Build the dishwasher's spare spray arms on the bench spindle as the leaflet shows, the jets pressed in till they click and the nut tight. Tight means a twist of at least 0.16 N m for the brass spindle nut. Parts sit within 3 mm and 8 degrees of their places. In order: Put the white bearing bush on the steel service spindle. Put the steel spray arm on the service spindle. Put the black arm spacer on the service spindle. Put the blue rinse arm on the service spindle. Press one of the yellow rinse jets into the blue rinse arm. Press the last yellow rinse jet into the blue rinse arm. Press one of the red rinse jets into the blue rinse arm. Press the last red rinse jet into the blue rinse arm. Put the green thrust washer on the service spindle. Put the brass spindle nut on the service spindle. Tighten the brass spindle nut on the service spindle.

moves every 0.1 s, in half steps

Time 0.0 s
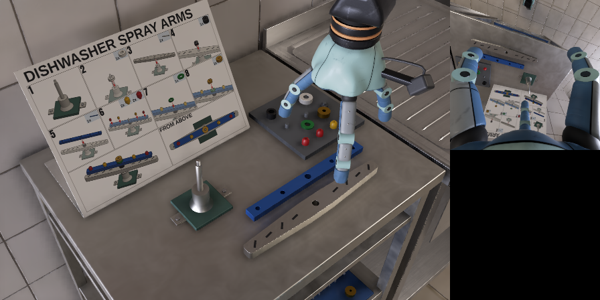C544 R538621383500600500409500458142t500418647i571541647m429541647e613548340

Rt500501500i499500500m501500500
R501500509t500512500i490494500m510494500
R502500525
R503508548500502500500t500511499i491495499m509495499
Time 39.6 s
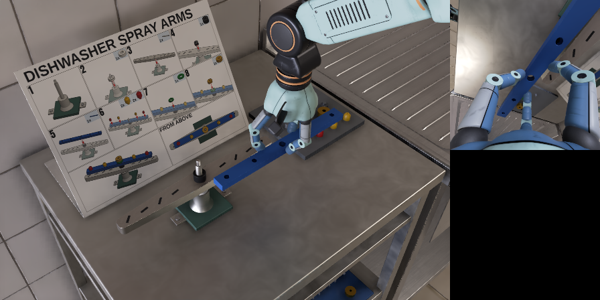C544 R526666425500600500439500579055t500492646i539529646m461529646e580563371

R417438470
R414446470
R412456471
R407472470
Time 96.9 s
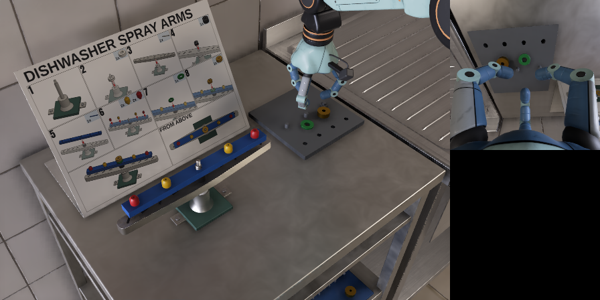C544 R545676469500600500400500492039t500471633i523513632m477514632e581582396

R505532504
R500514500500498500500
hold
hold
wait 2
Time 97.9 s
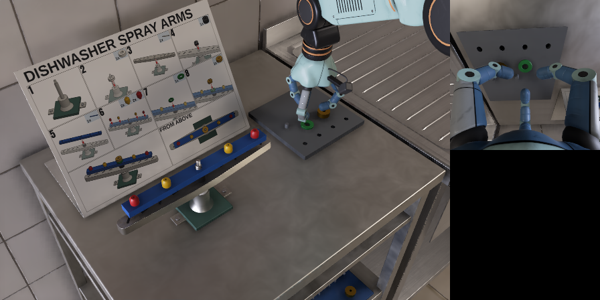C544 R545685469500600500400500491042t500471633i525515632m475515633e580585399

R499556498
R502542499
R503528501
R502518499
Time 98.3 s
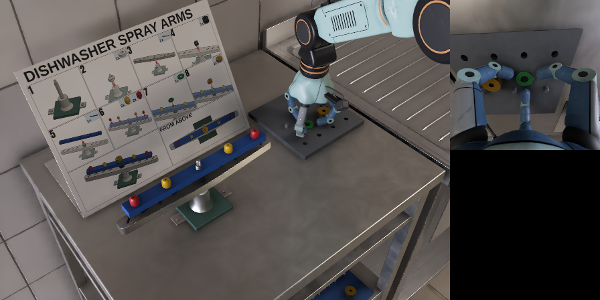C544 R545695469500600500400500491042t500471633i525515632m475515633e579589401

R500510500
hold
Ri500500501
hold
Rt500505501i497498501m503498501
hold
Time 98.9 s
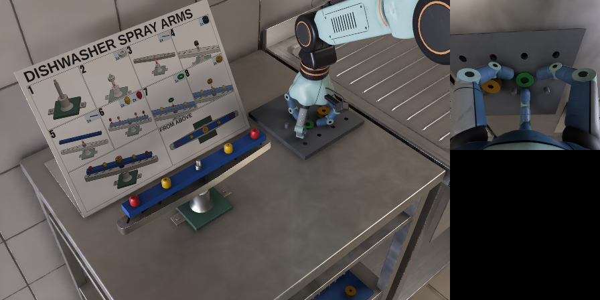C544 R545695469500600500400500491041t500472632i525514632m475514632e579589401

Ri496498501m504498501
Rt500503501i496498501m504498501
Rm504498501
R499508498500500500500i496498501m504498501
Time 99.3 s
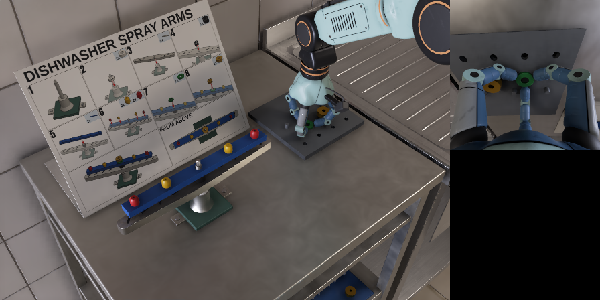C544 R545695469500600500400500491030t500477632i520512632m480512632e579589401

Rt500502501i496498501m504497501
Rt500503500m504497500
Rt500499500i500500501m500499500
Rt500502498i496498497m504498497
hold
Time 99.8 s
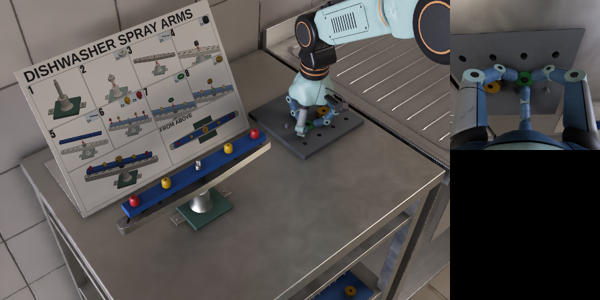C544 R545695469500600501400500491025t500478632i517510632m483510632e579589401

Rt500503499i496498498m505498498
Ri496498499
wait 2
R502496499
R502486499
R499478498
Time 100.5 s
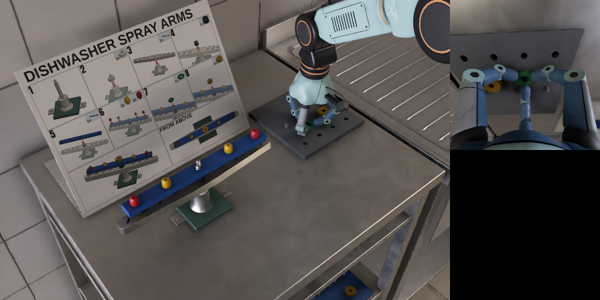C544 R545694469500600500400500491024t500479632i517510632m484510632e579588401

R495472496500502500500
R486460493500508500500t500504498i495497497m505496497
R477446486500514500500m506496496
R464434471500520500500t500505498i494496496m507495496
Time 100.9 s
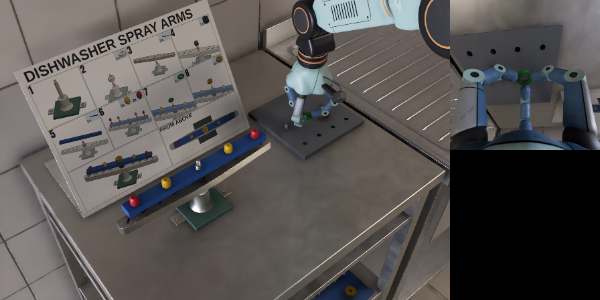C544 R542685467500600500400500497024t500479632i517509632m484510632e579584397

R453428456500526500500i493496496
R445430447499530498500t500506497i492495495m508495495
R441438445497532499500m508494494
R434446442498532501500t500507496i491495494m509494494
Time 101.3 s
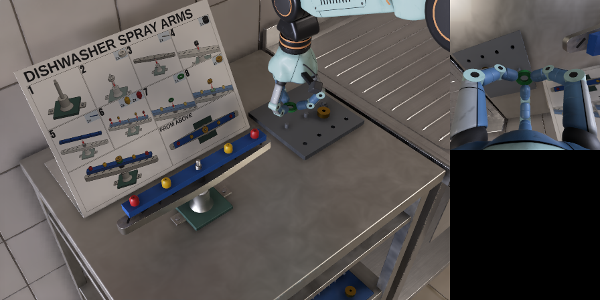C544 R531670456500600500402500519024t500479632i517509632m484510632e576577389

R431452437500532500500t500508495i490495493m510493493
R431458433500534500500
R430462431498536501500t500509495i489494493m511492492
R431466433498534501500
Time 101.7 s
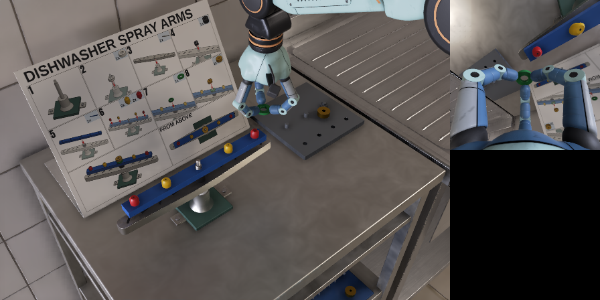C544 R515660442500600501410500543024t500479632i517509632m484510632e572573381

R430470431498534501500
R429478429498534501500
R426488429498532501500
R429498429500530500500
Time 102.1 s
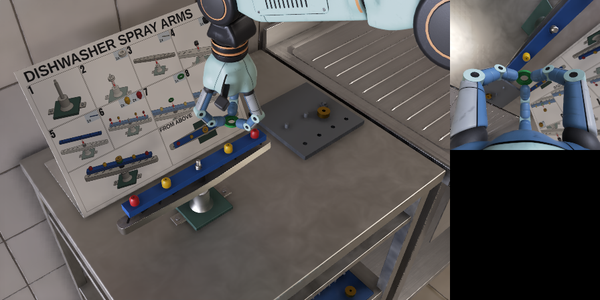C544 R499655426500600500424500565024t500479632i517509632m484509632e566572374

R432504432500528500500
R445516447498522501500
R460526467498518501500
R479528482498512501500
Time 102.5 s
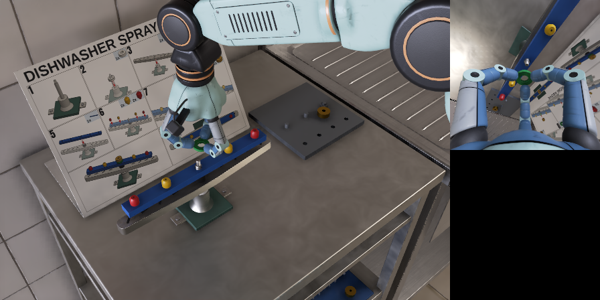C544 R487658415501600500437500577024t500479632i517509632m484509632e559575371

R493524493501506502500
hold
R500502500
R500500500
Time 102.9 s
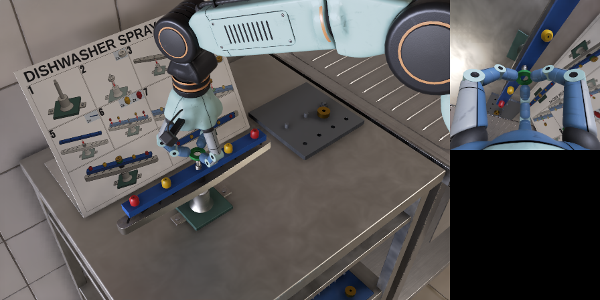C544 R486662414500600501439499579024t500479632i517509632m484509632e558576371

hold
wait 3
R499512498
R499524498
R501528497
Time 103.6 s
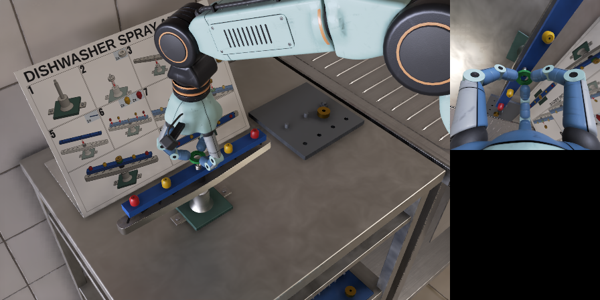C544 R486664413500600500439500579024t500479632i517509632m484509632e558577371

R502528499
R502526499
R500522500
R500514500
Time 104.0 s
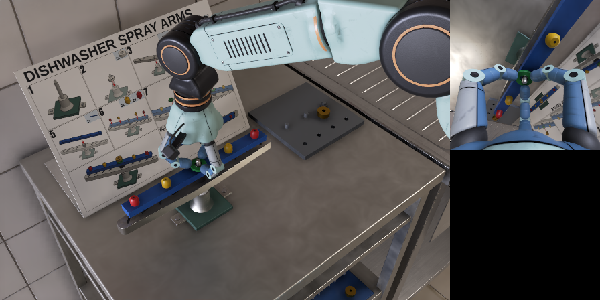C544 R486668413499600501439499579024t500478633i517509632m484509631e557577371

hold
hold
R500506500
R500500500
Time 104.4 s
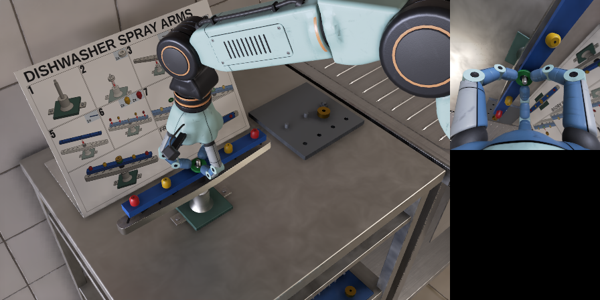C544 R486669413500600501439499579024t500478633i517508631m484509631e557577371

R498500501
hold
Rt500510494m511493493
R498500497
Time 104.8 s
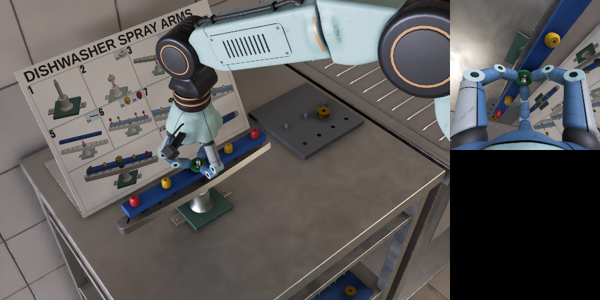C544 R486669413500600501439499579024t500478633i517509632m483509632e557578372

R498502497
R500502496
R502502496
R503502498
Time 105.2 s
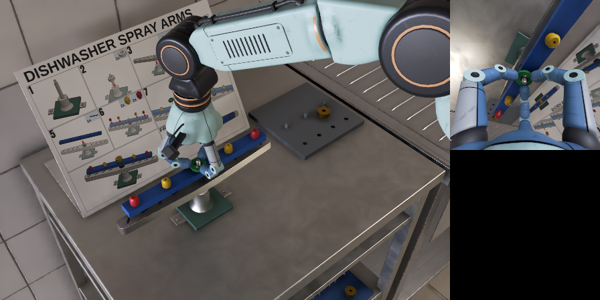C544 R486669413500600501439499579024t500479633i516510632m483509632e557577371

R503502501
R501500502
R501500502
R499500503
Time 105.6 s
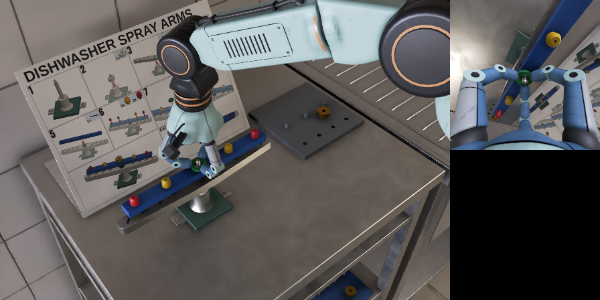C544 R486669414500600501439499579024t500479633i517509632m483509632e557577372

R498502501
R497502499
R498502497
R501504497
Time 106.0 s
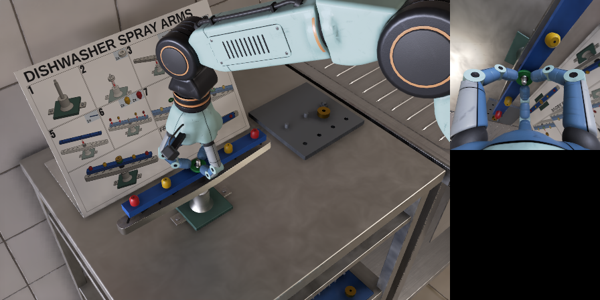C544 R486669413500600501439499579024t500479633i516509632m483509632e557578372

R499506498
R499506498
hold
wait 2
Rt500505497i495496497m506496496
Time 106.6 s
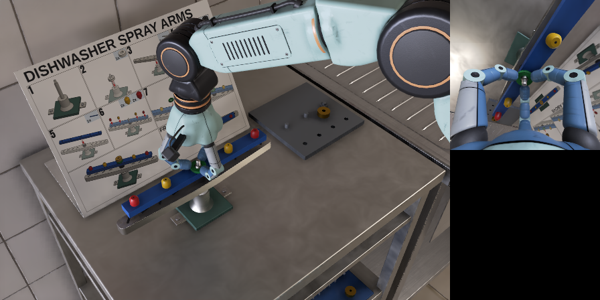C544 R486670413500600500439499579024t500479632i516510632m483509632e557578372

Rt500500501i499500500m501500500
Rt500498500i502501500m498501500
Rt500495500i504502500m496502500
Rt500490501i509505500m491505499
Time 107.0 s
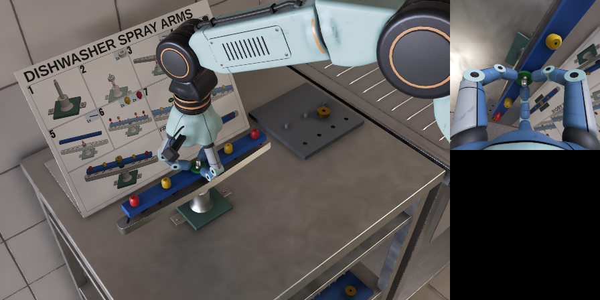C544 R486670413500600500439500579027t500477633i517511632m482510632e557578372

Rt500493500m491505500
Rt500497500i505503501m495503500
hold
hold
R501498502
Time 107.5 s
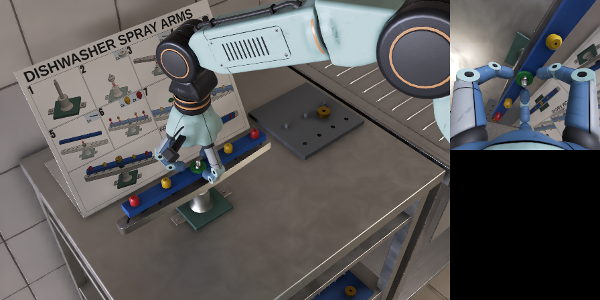C544 R486670413500600501439500579042t500471633i525515633m474514632e557578372

R501494502
R500488500
R499482498
R499472498
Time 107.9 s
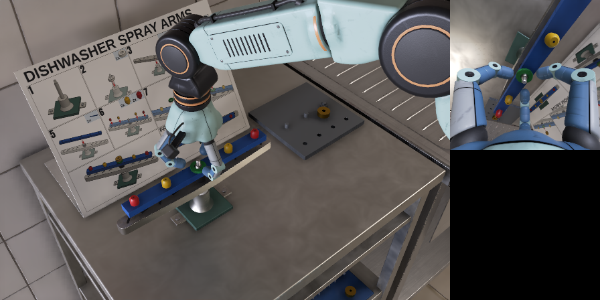C544 R486667413500600501439499579042t500471633i525515633m474514632e557577371

R500472500
R500478500
R500488500
hold
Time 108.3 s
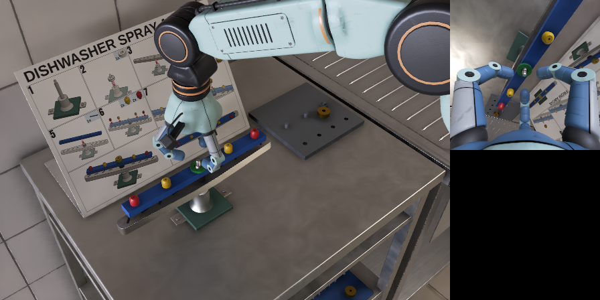C544 R486663413500600501439499579042t500471633i525515633m474514632e558576371

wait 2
Rt500498502i502501502m499501502
Rt500487510i512506510m489507510
Rt500472515i529516515m472516516
Rt500455512i538522512m463522513
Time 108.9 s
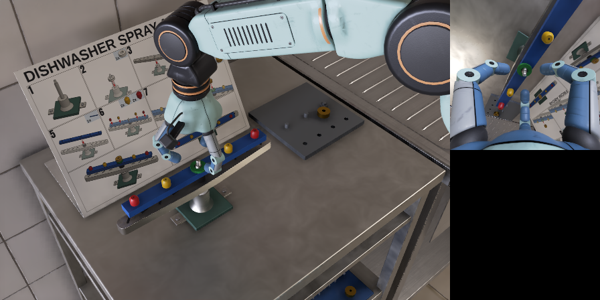C544 R486663413500600501439499579067t500459642i536521643m464521642e558576371

Rt500464505i534520504m466520504
Rt500476499i521512499m479512499
Rt500489498
hold
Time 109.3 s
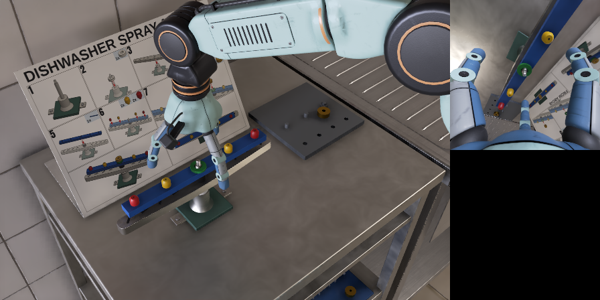C544 R486663413500600501439499579142t500421647i570540647m430540647e558576371

hold
R505486504t500512500i490494500m510494500
R508474509
R518474517500496500500t500511499i491495499m509495499
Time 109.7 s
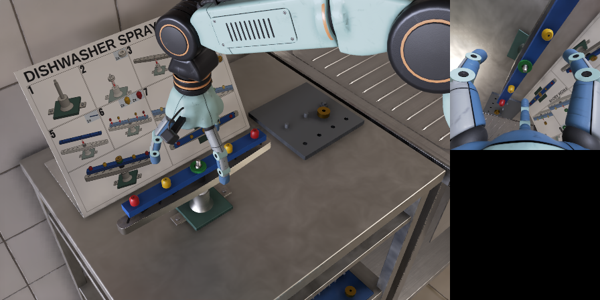C544 R487660414500600501439499579129t500428647i563536647m437536648e559575371

R527480528499492498500t500507499i492495499m508496499
R546484542499482498500t500506500i491495500m509495500
R561486554500472500500t500505500i490494500m510494500
R572492563500466500500t500505500i489494500m510494500
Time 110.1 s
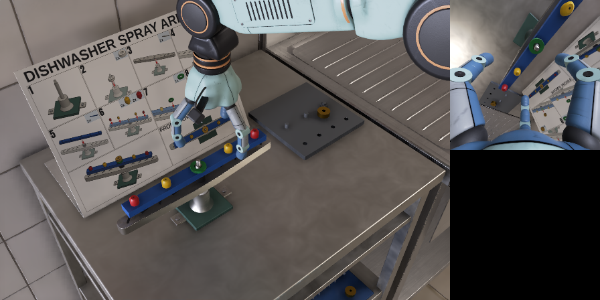C544 R496656423500600500429500570108t500436647i553530647m447531647e565572373

R577498567500464500500t500507500i490494500m509495500
R573502569500464500500t500508500i490494500m510494500
R568504568500462500500t500508500i490494500m510494500
R568508565502462499500t500508500i490494500m510494500
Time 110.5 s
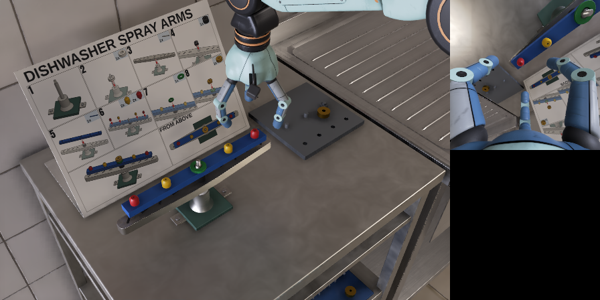C544 R512656438499600500412500547085t500445647i541523647m458524647e572571378

R569512563502462499500t500508500i489494500m510494500
R570514564502462499500t500508500i489494500m511494500
R569518563499462498500t500511500i491495500m510494500
R568522561499462498500t500512500i495497500m505497500
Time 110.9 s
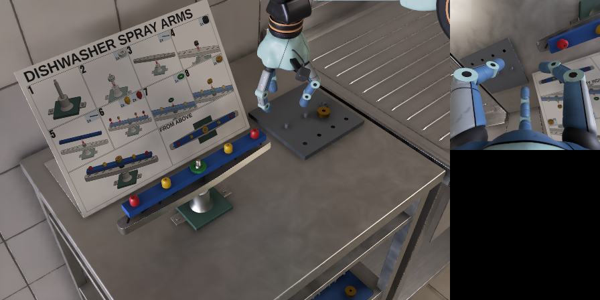C544 R528659452500600499402500520060t500455647i529517647m470517647e577573384

R567528559502464499500t500512500i497498500m504498500
R567528559502464499500t500505500
R569530563502462499500t500505498i491495497m510494497
R566538562502462499500t500505500i499500500m501500500
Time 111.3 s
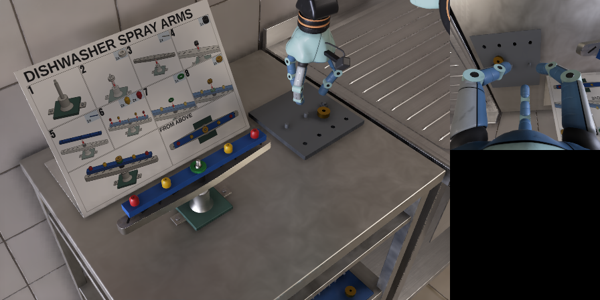C544 R543665465500600500400500492046t500465646i525514646m475514647e582577392

R564546559500466500500t500506499i494497498m506497498
R552548547500472500500t500502501i504502501m496502501
R536546534502478499500t500501501
R520536520503484501500m496502501
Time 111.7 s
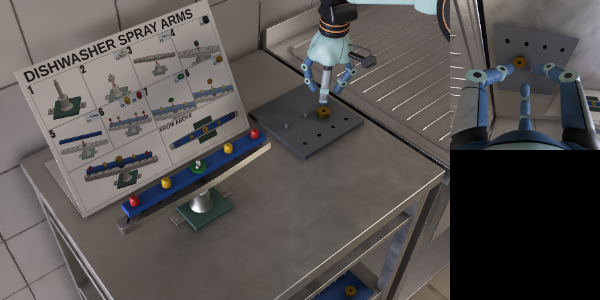C544 R554676476500600499405500470041t500470647i524514646m476514646e585584400

R508526509503492501500
R502514503502496499500
hold
hold
